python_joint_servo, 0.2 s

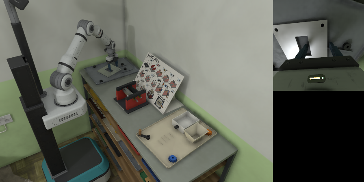R joints -29 47 90 -1 40 -74, 595 294 24, 5 1 -100, 97 24 5, 76. Torso joints 493. Base. Camera -183 -1237 1018, 45 66 -60, 83 -56 0
arm.servo_j([-0.507, 0.816, 1.568, -0.020, 0.706, -1.294])
arm.gripper.move(0.076)
torso.move(0.493)
base.move(0.000, 0.000, 0.000)

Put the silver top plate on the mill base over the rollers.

arm.gripper.move(0.036)
